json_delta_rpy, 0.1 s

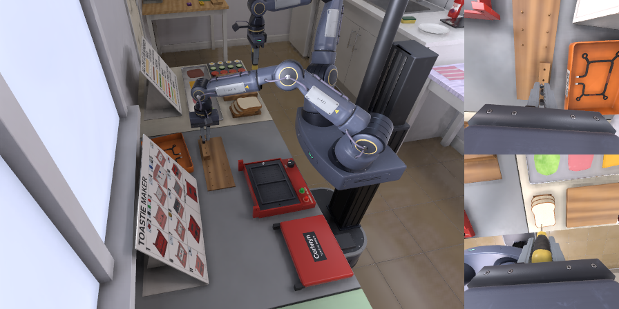R 320 -354 1110, 0 0 -100, 0 -100 0, 29. L 590 -84 921, 0 -1 -100, 100 0 0, 8. Base. Camera 662 840 1691, -14 -71 -69, -98 20 -1

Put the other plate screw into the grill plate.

{"right": {"position": {"x": -0.3, "y": 0.1, "z": 0.2}, "grip": 0.00}, "left": {"position": {"x": -8.2, "y": 12.9, "z": 0.8}, "grip": 0.05}}
